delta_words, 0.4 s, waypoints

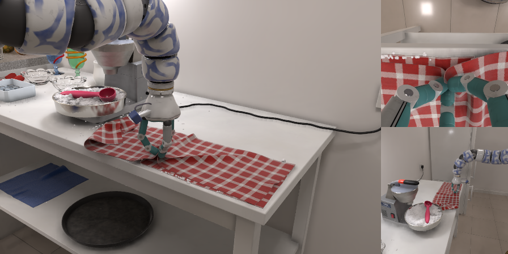R -60 372 785, 0 100 0, -45 0 89, 1, tips 0 -3 146, 10 7 142, -7 9 148. Camera 406, 1 36 93, 100 -3 0

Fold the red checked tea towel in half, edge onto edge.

R right 8 up 53 away 13 tipaway 0 open 39t500531475i475483478m540472458
